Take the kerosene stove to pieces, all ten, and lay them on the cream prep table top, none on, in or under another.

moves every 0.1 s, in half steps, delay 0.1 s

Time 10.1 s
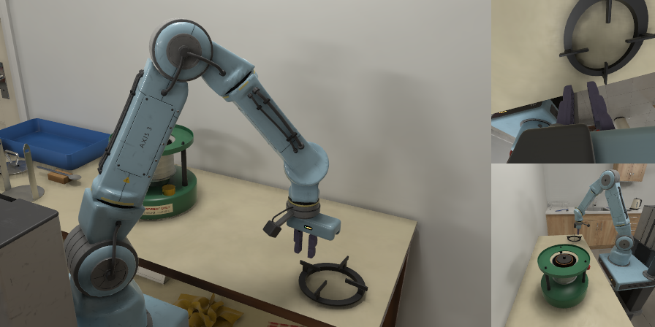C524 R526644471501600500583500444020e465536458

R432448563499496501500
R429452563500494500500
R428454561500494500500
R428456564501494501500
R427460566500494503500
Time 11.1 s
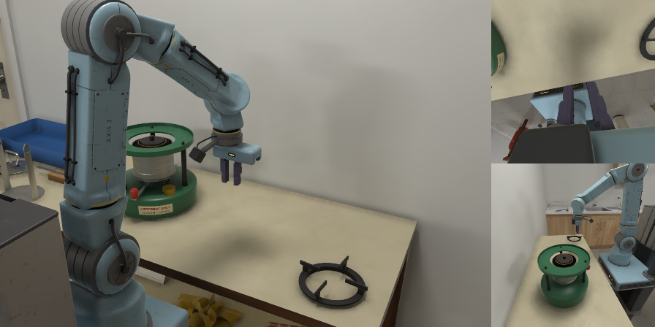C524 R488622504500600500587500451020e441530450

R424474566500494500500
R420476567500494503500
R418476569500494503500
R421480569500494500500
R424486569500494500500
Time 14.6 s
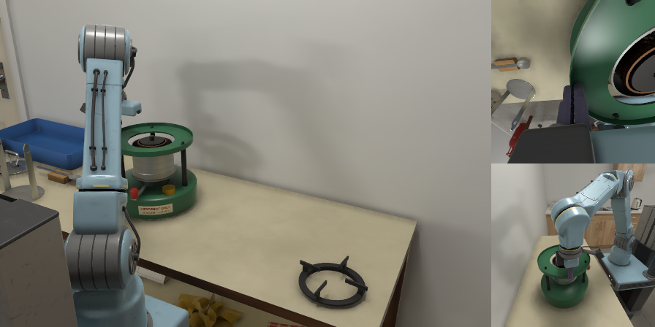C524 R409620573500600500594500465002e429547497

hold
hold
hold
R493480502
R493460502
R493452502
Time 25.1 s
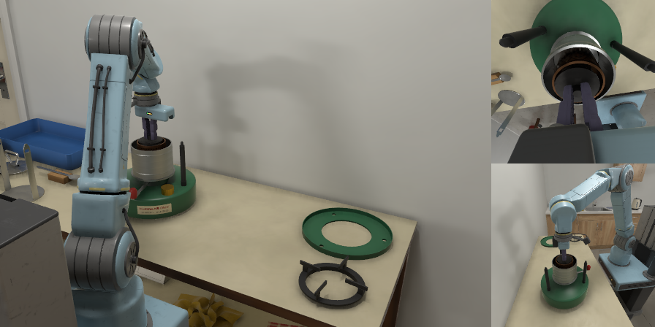C524 R434619564500600500588500453011e437541487

R499464499
R500478500
R500492500
hold
hold
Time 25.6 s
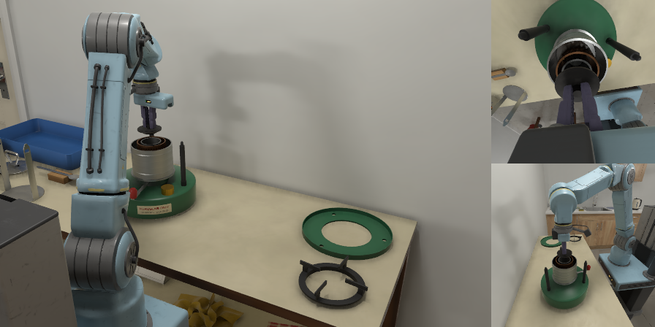C524 R433612564500600500588500453011e436540485

R521494486
R546490474
R572488460
R586492454
R594498445
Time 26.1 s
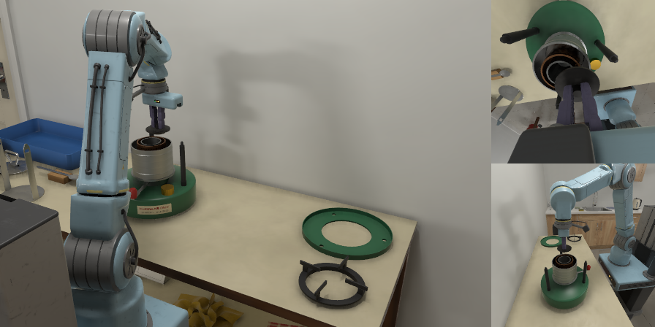C524 R445610558500600500588500453011e440537478

R595506440
R592516443
R591522445
R591530445
R588536448
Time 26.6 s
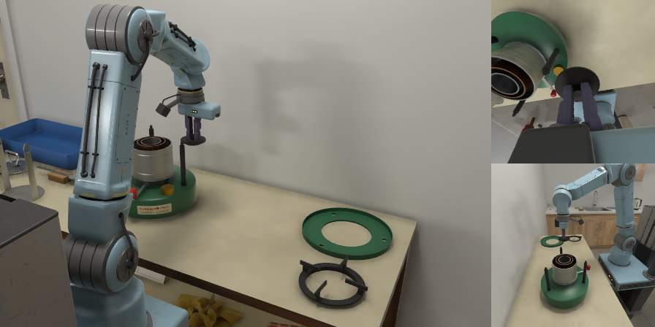C524 R468613544499600500588501453011e444535470

R586546451
R586554451
R581558452
R579558453
R576562456
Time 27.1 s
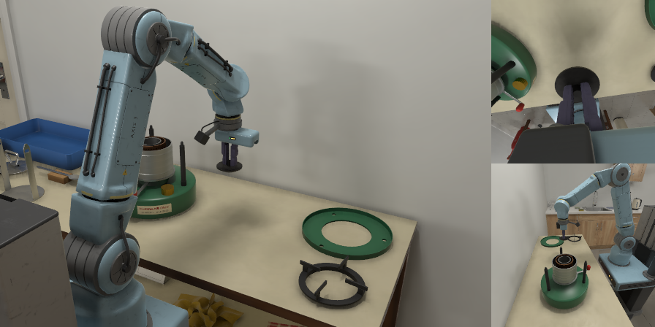C524 R493628529499600500588501453011e454537471

R572568457
R568574462
R564580466
R557588471
R547592475
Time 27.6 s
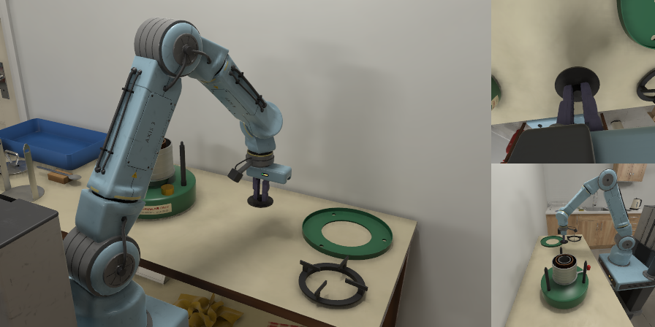C524 R512648518499600500588501453011e469544477

R529580483
R514562491
R503536497
R500516500
R500506500
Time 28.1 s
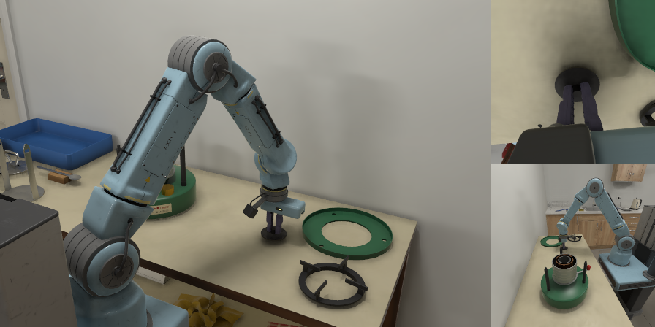C524 R518665515500600500588500453011e478551482

hold
hold
R496500502500500500515
R492500503
R493500505
hold
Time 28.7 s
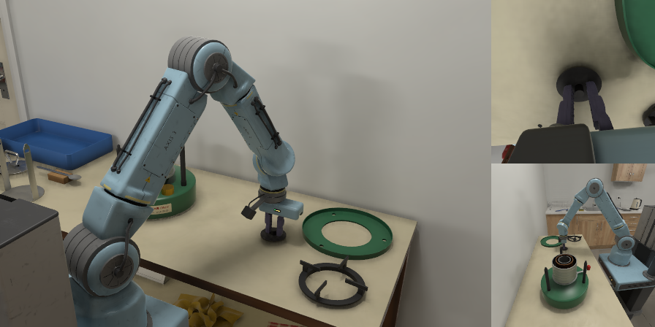C524 R517665515500600500588500453026e477550482

hold
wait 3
R497480500
R493458502
R478438512
R461428524500502500503
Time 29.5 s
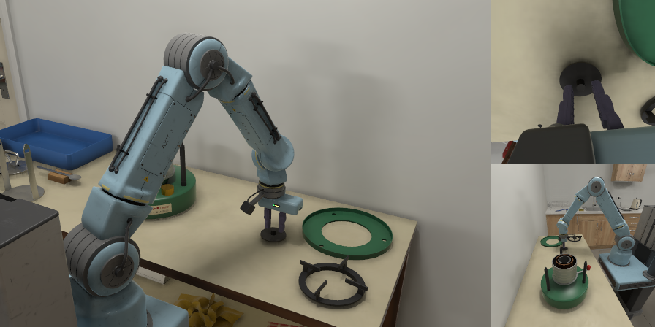C524 R516660515500600500588500453026e475548480

R446420532500502500503
R438420535500502500496
R434424540500502500500
R430428544500502500492
R426434546
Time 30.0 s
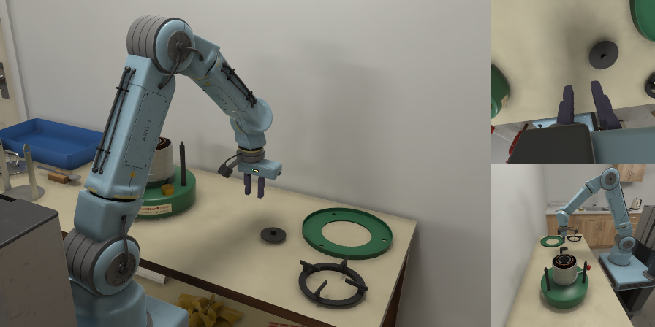C524 R500638525500600500587500451021e456538473

R423436546500502500497
R420440546
R417444546499502501500
R417450546499502501500
R414454549501502501496
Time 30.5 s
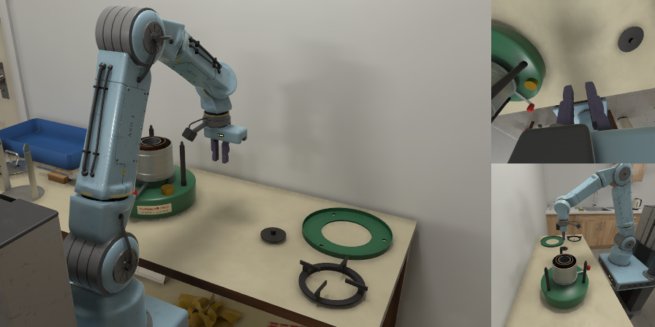C524 R480623536500600500587500450017e448535471

R413462551501502501500
R412472552500502500500
R413482553500502500500
R411486556
R411492556500502500500
